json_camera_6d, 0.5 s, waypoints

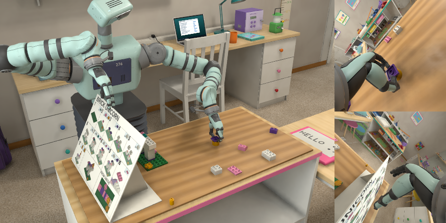R -205 -37 1133, 5 90 43, 47 36 -81, 81, tips 13 -10 103, 18 89 104, 3 89 105. L 212 124 1448, 4 90 43, -47 -37 81, 16, tips 14 -19 90, 14 -59 92, 5 -37 56. Base. Camera 797, -4 -89 -45
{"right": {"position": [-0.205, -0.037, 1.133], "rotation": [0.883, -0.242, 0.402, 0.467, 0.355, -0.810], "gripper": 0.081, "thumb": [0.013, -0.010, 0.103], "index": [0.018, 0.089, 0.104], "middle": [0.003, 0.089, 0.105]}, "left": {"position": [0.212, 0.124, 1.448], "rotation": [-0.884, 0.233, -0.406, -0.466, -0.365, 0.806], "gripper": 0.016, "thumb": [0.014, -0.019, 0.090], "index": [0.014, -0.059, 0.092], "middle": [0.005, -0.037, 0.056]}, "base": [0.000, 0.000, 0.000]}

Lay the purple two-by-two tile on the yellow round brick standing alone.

{"right": {"position": [-0.205, -0.037, 1.133], "rotation": [0.883, -0.242, 0.403, 0.467, 0.355, -0.810], "gripper": 0.081, "thumb": [0.013, -0.010, 0.103], "index": [0.018, 0.089, 0.104], "middle": [0.003, 0.089, 0.105]}, "left": {"position": [0.215, 0.124, 1.448], "rotation": [-0.884, 0.233, -0.406, -0.466, -0.365, 0.806], "gripper": 0.019, "thumb": [0.014, -0.016, 0.091], "index": [0.014, -0.061, 0.092], "middle": [0.005, -0.037, 0.057]}, "base": [0.000, 0.000, 0.000]}
